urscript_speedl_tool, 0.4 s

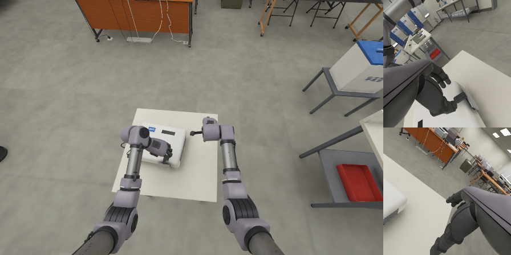R 79 791 394, 1 100 0, 9 0 100, 96, tips 15 -12 123, 26 105 124, 5 106 125, -16 106 122, -40 102 103. L -158 792 241, 0 100 0, -98 0 21, 40, tips 15 -19 124, 23 -75 125, 5 -74 125, -13 -75 122, -34 -75 109. Camera 975, 0 89 46, 100 0 0

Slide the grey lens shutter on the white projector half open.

speedl(in_tool([0.000, 0.000, 0.000, 0.00, 0.00, 0.00]), a=5) # right
rq_move(0) # right
set_thumb([0.000, 0.000, 0.000]) # right
set_index([0.000, 0.000, 0.000]) # right
set_middle([0.000, 0.000, 0.000]) # right
set_ring([0.000, 0.000, 0.000]) # right
set_little([0.000, 0.000, 0.000]) # right
speedl(in_tool([0.002, -0.001, 0.058, 0.00, 0.00, 0.00]), a=5) # left
rq_move(171) # left
set_thumb([0.000, -0.012, 0.000]) # left
set_index([-0.001, 0.008, -0.002]) # left
set_middle([0.000, 0.007, -0.002]) # left
set_ring([0.001, 0.009, 0.000]) # left
set_little([0.004, 0.009, 0.000]) # left
